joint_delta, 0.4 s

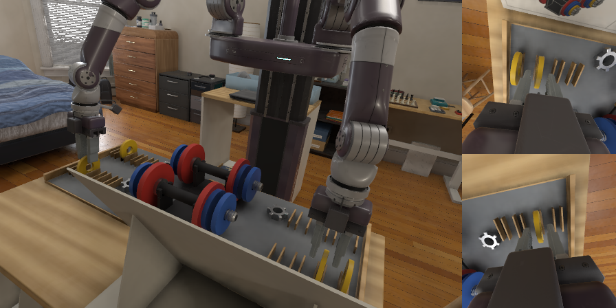R joints 19 71 26 52 4 25 -23, 532 -341 78, 10 0 -99, 0 -100 0, 32. L joints 18 72 24 55 5 24 -23, 532 333 79, 10 0 -99, 0 -100 0, 32. Torso joints 880. Base. Camera 979 330 455, -81 -39 -43, -47 88 9

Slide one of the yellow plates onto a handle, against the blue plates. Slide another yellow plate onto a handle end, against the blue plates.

R500504499497500499500468 L499500502501492492508468 B500500500
